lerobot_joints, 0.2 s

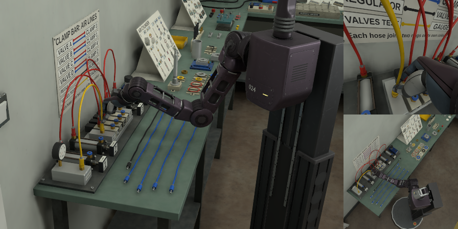R joints 12 16 26 104 -13 -80 71, 469 -458 111, 50 0 -86, 0 -100 0, 0, tips 12 29 105, 14 46 106, 5 37 56, -8 35 50, -18 34 45. Torso joints 770. Base. Camera 1131 990 924, -50 -74 -45, -84 55 3
{"j1.pos": 11.6, "j2.pos": 15.8, "j3.pos": 26.3, "j4.pos": 104.1, "j5.pos": -13.0, "j6.pos": -80.4, "j7.pos": 71.4, "grip.pos": 0, "thumb_x.pos": 12.0, "thumb_y.pos": 29.1, "thumb_z.pos": 104.8, "index_x.pos": 14.0, "index_y.pos": 45.6, "index_z.pos": 105.9, "middle_x.pos": 5.4, "middle_y.pos": 36.8, "middle_z.pos": 55.8, "ring_x.pos": -8.3, "ring_y.pos": 34.8, "ring_z.pos": 49.8, "little_x.pos": -18.0, "little_y.pos": 33.9, "little_z.pos": 44.9, "t1.pos": 770.1, "forward.pos": 0.0, "left.pos": 0.0, "turn_left.pos": 0.0}

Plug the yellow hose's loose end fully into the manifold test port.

{"j1.pos": 11.4, "j2.pos": 15.8, "j3.pos": 26.4, "j4.pos": 104.3, "j5.pos": -12.9, "j6.pos": -80.4, "j7.pos": 71.4, "grip.pos": 0, "thumb_x.pos": 13.0, "thumb_y.pos": 31.6, "thumb_z.pos": 103.8, "index_x.pos": 14.0, "index_y.pos": 44.6, "index_z.pos": 104.9, "middle_x.pos": 5.4, "middle_y.pos": 36.8, "middle_z.pos": 58.8, "ring_x.pos": -8.4, "ring_y.pos": 34.7, "ring_z.pos": 50.8, "little_x.pos": -17.3, "little_y.pos": 33.7, "little_z.pos": 46.0, "t1.pos": 770.1, "forward.pos": 0.0, "left.pos": 0.0, "turn_left.pos": 0.0}
